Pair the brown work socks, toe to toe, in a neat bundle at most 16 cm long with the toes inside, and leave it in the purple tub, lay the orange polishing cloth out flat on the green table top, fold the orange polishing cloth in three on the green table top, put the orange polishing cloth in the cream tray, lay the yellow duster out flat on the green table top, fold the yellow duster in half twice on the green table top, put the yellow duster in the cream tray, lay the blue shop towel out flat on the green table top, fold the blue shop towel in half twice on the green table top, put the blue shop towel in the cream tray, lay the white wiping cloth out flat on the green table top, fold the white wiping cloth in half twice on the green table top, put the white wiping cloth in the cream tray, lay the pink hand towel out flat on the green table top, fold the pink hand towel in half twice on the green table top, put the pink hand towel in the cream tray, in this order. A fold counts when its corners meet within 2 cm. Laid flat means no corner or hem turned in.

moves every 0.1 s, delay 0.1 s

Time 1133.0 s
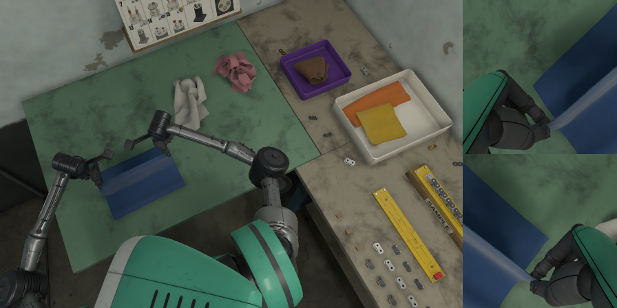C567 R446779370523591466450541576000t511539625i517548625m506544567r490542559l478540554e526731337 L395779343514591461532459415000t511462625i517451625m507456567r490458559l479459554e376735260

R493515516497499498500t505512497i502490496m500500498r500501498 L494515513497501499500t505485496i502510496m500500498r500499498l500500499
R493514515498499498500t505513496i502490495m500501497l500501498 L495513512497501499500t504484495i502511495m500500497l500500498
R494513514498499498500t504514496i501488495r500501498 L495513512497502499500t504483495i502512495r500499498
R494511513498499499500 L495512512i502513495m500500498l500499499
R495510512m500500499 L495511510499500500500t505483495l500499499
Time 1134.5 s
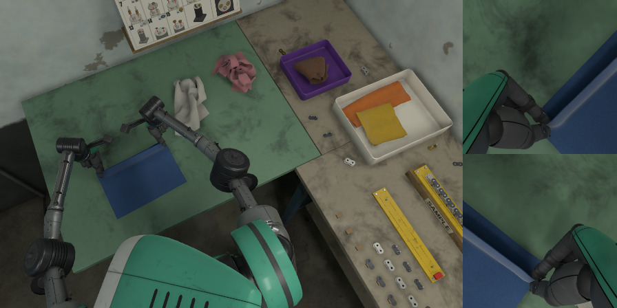C567 R439795385528587459450550571000t511538625i518547624m506544566r490542558l479541553e500727333 L388795357516586452528450418000t511461625i517450625m507455566r490458559l479459553e390731276

R498506504 L498506503
R499506503 L499505503
L499504502
hold
hold
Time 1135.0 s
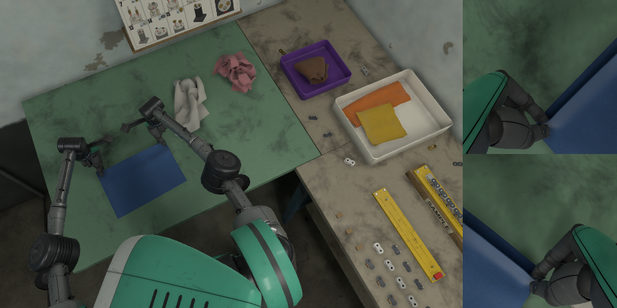C567 R439797387528587459450550571000t511538625i518547624m506544567r490542559l478541554e496726332 L387798358516587452528450418000t511461625i517450625m507455566r490459559l478459553e393730278

hold
R500500500
hold
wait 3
R500499500 L500499499
hold
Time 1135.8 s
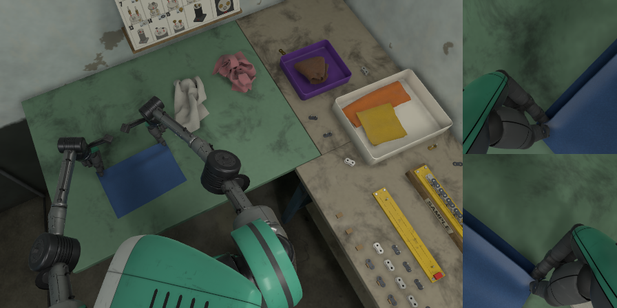C567 R439797387528587459450550571000t511538625i518547624m506544567r490542559l478541554e496726332 L387798358516587453528450418000t511461625i517450625m507455566r490459559l478459553e392730278

hold
hold
R502498497t504508498i500496499m500500501r500499501l500500501 L501498497t504491498i501507498m500501501r500500501l501501501
R503497495t504506499i500499500m500500504r500498503l501499502 L503496495t504494498i500503499m500501504r500500502l501501502
R504496495t504499499i499508501m500500506r500498504l501498503 L502496494t504503499i499493500m500500506r500500504l500502503
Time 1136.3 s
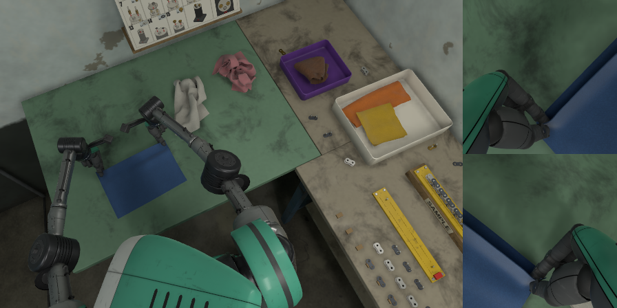C567 R439797386528587459450550571000t511538625i517548625m506544567r490541560l478540554e499727333 L388797358516587453528450418000t511461625i517450625m507456567r490459560l479460554e391731276

R503497496t504503500i499505501m500500506r500498504l500498503 L502496495t504498499i499497500m499500506r500500504l500502503
R502497497t504498499i498512501l500499503 L500497497t504503499i499491500l500501503
R501498498t503503499i499506500r500500502 L500497498t502501500i500496500m500500502r500500502
R500498501t502497499i499509498r500501502l500501502 L500498501t501507500i499492500
R498498504t500498500i500502499 L499498503t500503500i500498500r500501501l500499501
